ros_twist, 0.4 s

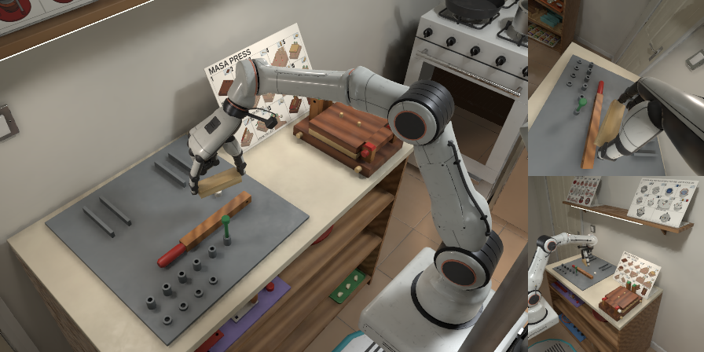R 652 223 165, -3 -4 -100, 26 96 -4, 80, tips 21 -2 177, 21 134 179, 9 64 89, -14 61 79, -31 60 72. Base. Camera -71 761 1070, 51 -50 -71, -70 -72 1

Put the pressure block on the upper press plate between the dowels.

twist: {linear: {x: -0.041, y: -0.197, z: 0.040}, angular: {x: -0.11, y: 0.05, z: -0.53}}
gripper: {position: 0.065}
thumb: {thumb_x: 0.000, thumb_y: 0.000, thumb_z: 0.000}
index: {index_x: 0.000, index_y: 0.000, index_z: 0.000}
middle: {middle_x: 0.000, middle_y: 0.000, middle_z: 0.000}
ring: {ring_x: 0.000, ring_y: 0.000, ring_z: 0.000}
little: {little_x: 0.000, little_y: 0.000, little_z: 0.000}
cmd_vel: {linear: {x: 0.000, y: 0.000}, angular: {z: 0.000}}
